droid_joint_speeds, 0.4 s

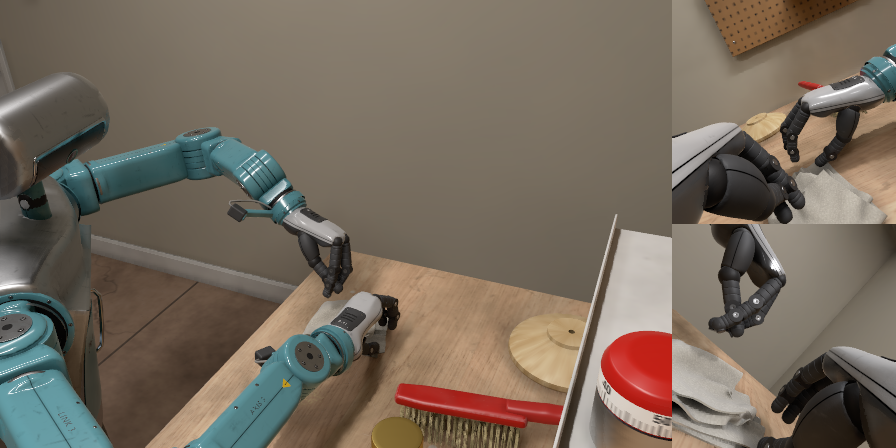R joints 107 75 -95 122 34 -15 54, 604 -214 27, 52 36 -78, 64 44 63, 25, tips 15 27 124, 21 67 125, 4 67 126. L joints 110 17 -80 99 67 -51 57, 558 -120 59, -3 -41 -91, -78 58 -24, 0, tips 14 -61 117, 21 -43 122, 5 -40 120. Torso joints 129. Camera 330 -939 642, 25 84 -48, 95 -31 -5

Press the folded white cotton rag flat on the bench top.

[0.00, 0.00, 0.00, 0.00, 0.00, 0.00, 0.00, 0.71, 0.000, 0.002, 0.001, 0.000, 0.000, 0.000, 0.000, 0.000, 0.000, -0.11, -0.15, 0.11, -0.67, 0.57, 0.13, -0.54, 1.00, 0.001, -0.011, -0.007, 0.001, 0.006, -0.003, 0.000, 0.003, -0.002, 0.000]
